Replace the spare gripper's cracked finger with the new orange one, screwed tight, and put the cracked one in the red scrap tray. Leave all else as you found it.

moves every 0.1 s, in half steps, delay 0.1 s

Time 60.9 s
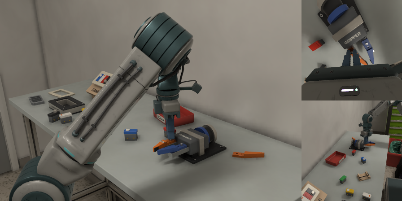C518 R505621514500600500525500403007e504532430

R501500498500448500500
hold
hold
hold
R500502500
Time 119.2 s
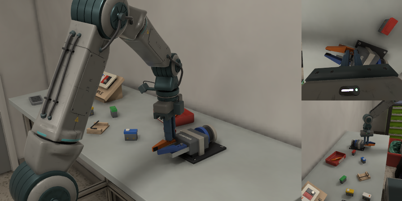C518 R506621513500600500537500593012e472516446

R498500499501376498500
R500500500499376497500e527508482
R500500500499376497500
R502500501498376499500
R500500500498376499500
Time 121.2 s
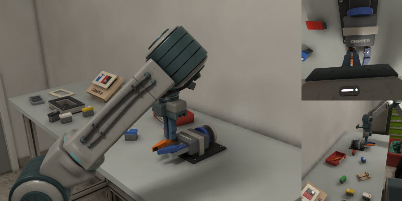C518 R505622514500600500564500423007e509537429

R501500498500510500500
R501500498500550500500
R501502498500596500500e468468511
R498502499499622502500
R498502499501626503500
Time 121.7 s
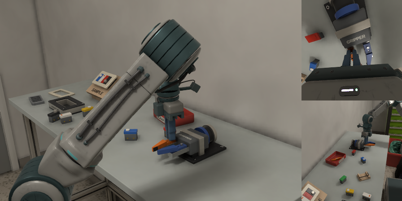C518 R505622513500600500526500403006e506534429

R498502499501626503500
R499502502499624502500
R499502502499624502500e455470522
R499502502500624500500
R499502502502624501500
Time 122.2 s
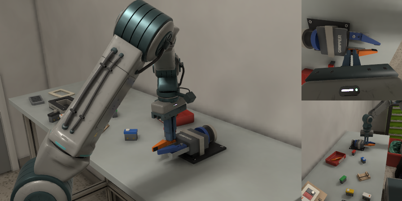C518 R505622513500600500425500434006e494525434

R501502503502624501500
R500502504502624501500e465482520
R500502504502626501500
R500502504502626501500
R503502504502624501500
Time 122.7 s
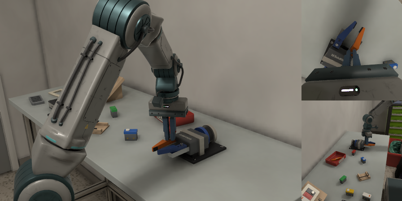C518 R505622513500600500408500539006e484519440

R503502504502624501500
R503502504502624501500e477494515
R503502504502624501500
R503502504502624501500
R504502502502626501500
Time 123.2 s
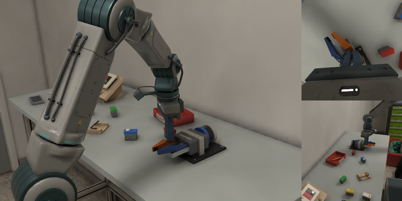C518 R505622513500600500493500600006e476516444

R504502502502626501500
R502502501502624501500
R502502501500624500500
R502502501500624500500e485498512
R502502501500626500500
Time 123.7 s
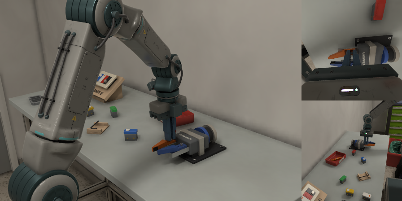C518 R505622513500600500586500550007e469515448

R500502500502626501500
R500502500502618501500
R500502500500576500500
hold
hold
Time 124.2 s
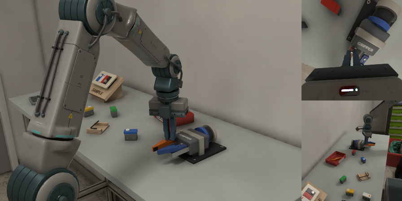C518 R506622513500600500593500464007e465515451

R500502500500500500500
R500502500500500500515
R500502500500500500509
hold
hold
hold
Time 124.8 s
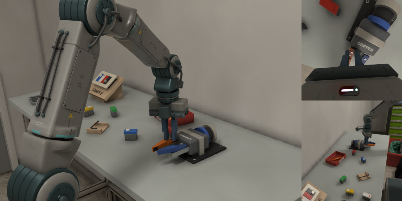C518 R505622513500600500593500464015e465515452

R500494500
R500486500
R500480500500498500505
R500480500500496500507
R494478504497486496500
R489476508495472493500
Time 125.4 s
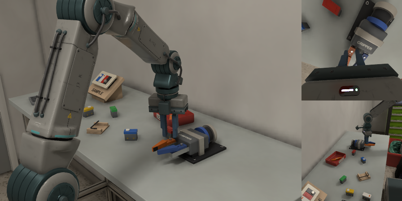C518 R505619513500600500594500465022e464514450

R479478514492452489500
R476482517487436486500
R471490521483424485500
R467496526482418482505
R467500526480414483500
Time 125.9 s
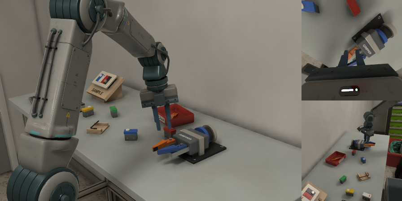C518 R501614517511599494599490510022e460513451

R466500528480412483500e490502511
R466502528477412484497
R467502526477414484500
R466500528474416485500
R466500528472416484500
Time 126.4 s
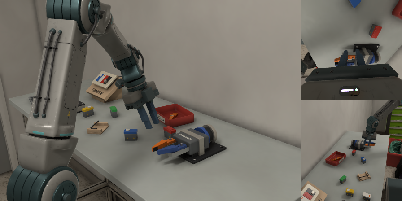C518 R492614524532595492560486579024e457514454

R467500530471416483500
R465500529469416482500
R465500529469416482500
R468500528467418481500
R465500529467418481500
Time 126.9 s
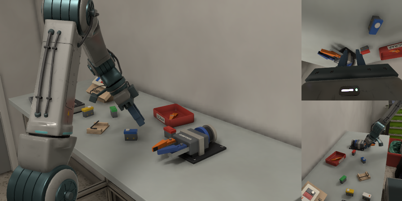C518 R484614530548588498496505600024e453515458

R464502531466418478500e496506512
R464502531464420477500
R467502530463422476500
R464500531463422475500
R462500530464420473500
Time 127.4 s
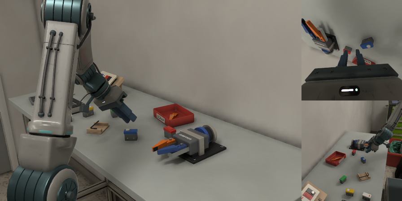C518 R474614539560579513432542560024e451516461

R461502532463422472500
R461504532462424469500
R463502533463424468500
R462502530464424466500
R461502532464424464500
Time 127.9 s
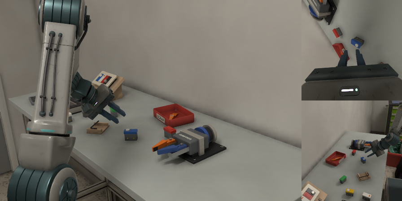C518 R466615546564571530427568495024e449517464

R459502533464424464500
R460502531464426461500
R460502529465428458500
R459504533468428457500
R459504533469428455500
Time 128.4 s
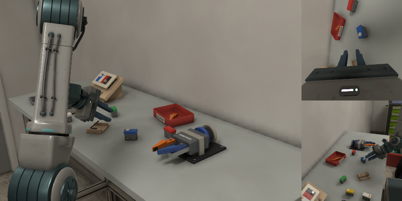C518 R454616555558563551483571432024e446518466

R458504530470426453500
R458506530471428452500
R458508530473428451500e504506511
R458510530474430449500
R460512527478432451500
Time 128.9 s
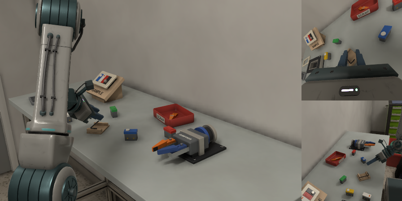C518 R444617564543559568556542428024e445519468

R460514527482436452500
R467518521484448461500
R476520517489460470500
R487518509493476483500
R494514504497488492500
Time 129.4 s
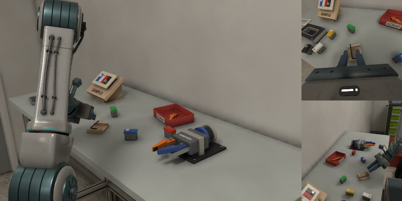C518 R434622570528557577593504464024e445522472

R497508501
hold
hold
hold
R503504504
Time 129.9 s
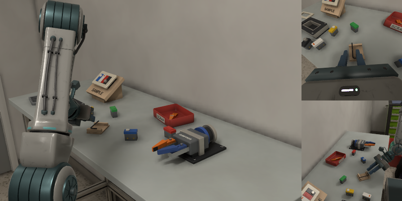C518 R434624570525557578595500469024e445523473

R505510512
R510520521
R511524526
R511526523
R508526520
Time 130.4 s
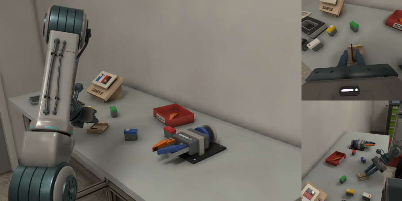C518 R435628575525557578595500469024e446526477

R505524512
R504520505
R501514498
R500510500
hold
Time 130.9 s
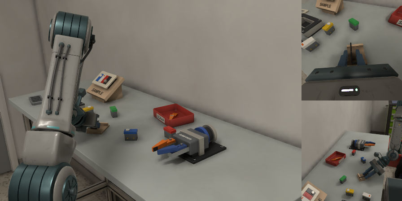C518 R436633576525557578595500469024e448530482

R500502500
hold
R499500497500498500476
hold
R500498500500500500500
hold
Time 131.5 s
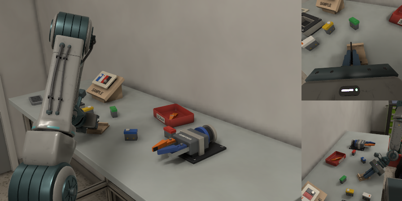C518 R436634576525557578595500470004e448531482

R500494500
R501486498
R501470498
R500454500
R500450500
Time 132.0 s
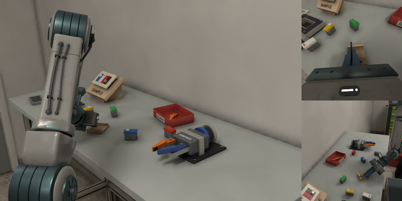C518 R436631576525557578595500469004e447529480

R500460500
R500476500
hold
hold
hold
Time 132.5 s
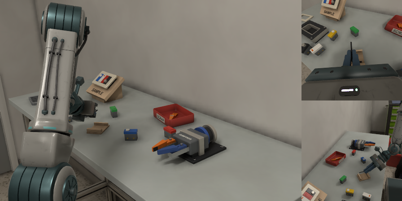C518 R436622577525557578595500469004e446524475

R510496494500508504500
R519492485500518513500
R533486470501532525500
R545484460502544532500
R557480450503556542500
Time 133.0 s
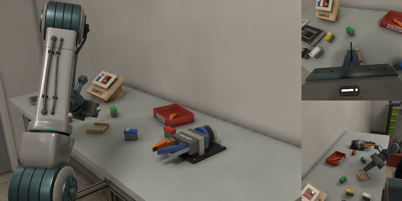C518 R440621574529560575590509458004e446522473

R562478444505564547500
R567478440509570549500
R567480440511570548500
R564482440513570549500
R563482442516570548500
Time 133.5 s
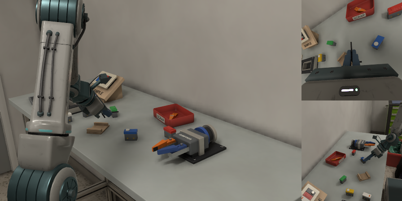C518 R455615560541570559544542420004e448516461

R560482443519572546500
R562484444520572544500
R560484443522570545500
R559484445525570544500
R558484447526570542500
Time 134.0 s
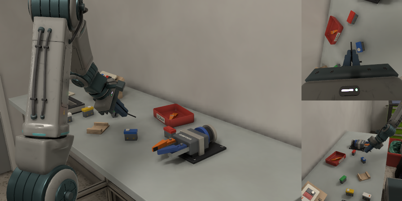C518 R471611545543578545470559425004e449510449

R558484449527570540500
R558484447529570540500
R558484447532570539500
R558484449533570537500
R557486450533570537500
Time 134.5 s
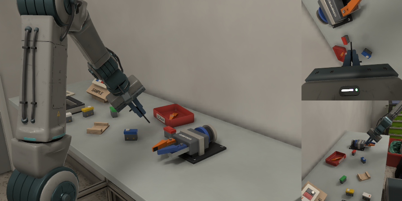C518 R486607531540583539417551478004e448507438

R557486450533570537500
R556490452536568536500
R554494456535564533500
R548502459531558527500
R539510468525546522500
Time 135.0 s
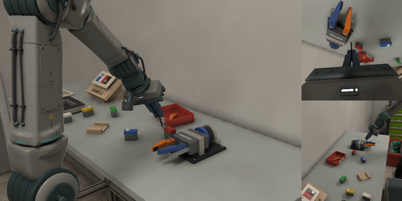C518 R500604519538583541413518545004e446505430

R527514478517532515500
R515518488509518509500
R505516494
R500510500502502501500
hold
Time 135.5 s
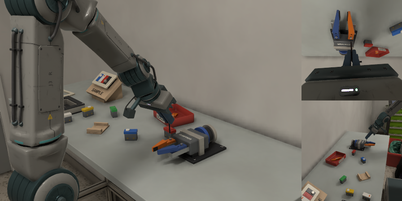C518 R506607514539582542426500568004e447505430

R500500500
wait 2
R500502500
R502506501497500501500
R504510502496500503500
R504514502496500503500
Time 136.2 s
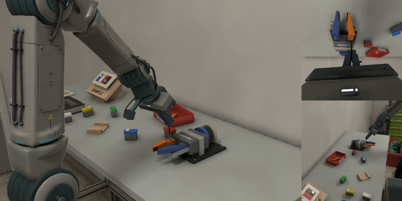C518 R506608514539582542427500568004e447505430

R502514501
R499514502
R500512500
R500510500
R500508500
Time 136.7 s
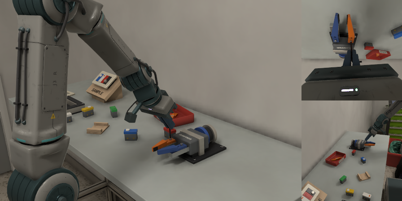C518 R507612514538583540427500568004e450506433

R500508500499500502500
hold
hold
hold
R498506499499504502500
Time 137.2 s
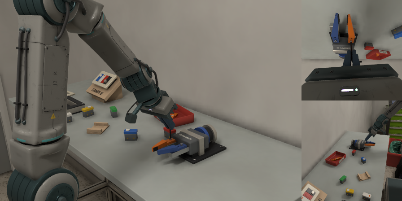C518 R507612514538583541427500568004e450506433

R498502499499508502500
R496502500499508502500
R497502501500508500500
R498502504500508500500
R500502504500510500500
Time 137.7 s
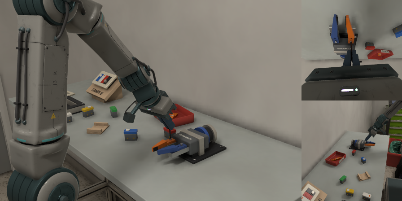C518 R507612514540583538430500572004e449506434

R502502505501510503500
R503502504502508501500
R504502500502508501500
R504500497502508501500
R502502496502510501500
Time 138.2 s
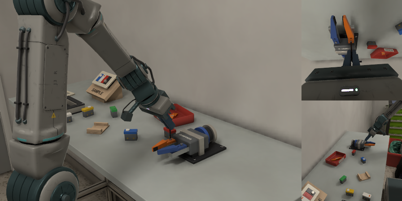C518 R507612514542584535436501577004e449506435

R499500497500510500500
R496500498500510500500
R496500500500510500500
R496502500500508500500
R497506501499508502500
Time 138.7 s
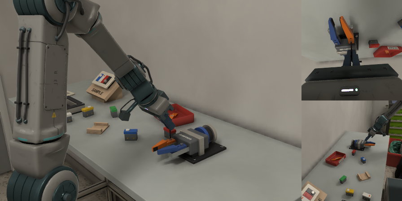C518 R507612514546583531444500583004e448506436

hold
hold
hold
R498504499500512500500
R499504497500526500500
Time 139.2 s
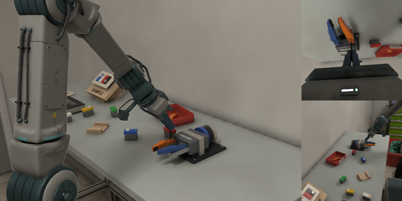C518 R507613514547583529447500585004e448507437

R501504498499542502500
R499504497500552504500
R499504497501558503500
R499504497501560503500
R498504499503562504500
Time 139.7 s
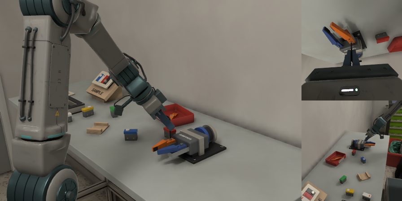C518 R507612513555583511480501598004e449508443

R498504499503560504500
R498504499501550503500
R498504499503538504500
R498504499503522504500
hold
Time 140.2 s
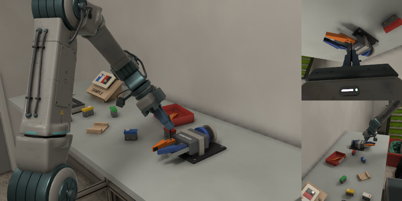C518 R507612513554583486524501597003e451512454

hold
R499504502501492503500
R499504502501480503500
R501504503501464503500
R501504503501456503500
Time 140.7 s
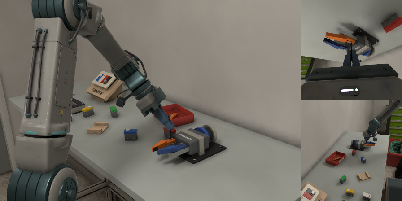C518 R507612513555583488521501598003e450512453

R501504503502458501500
R499502502502468501500
R499496502499482502500
R499490502
R499484502
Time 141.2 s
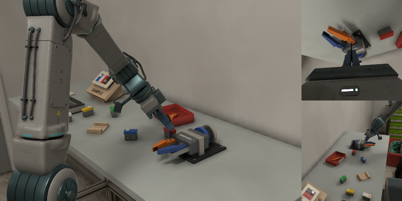C518 R507612513555584505491500600003e449509446

R500482500
R500482500501498498500
R497482501499496497500
R489480508494486495500
R483476516489474490500
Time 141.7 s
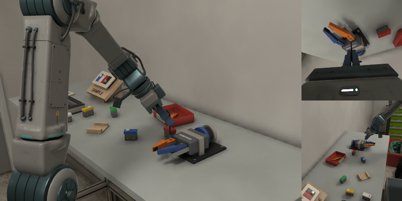C518 R507608513555583506490500599003e448508443

R470478528481456484500
R460484534475444478500
R454492542469434473500
R450500546466428469500
R447506547464426468500
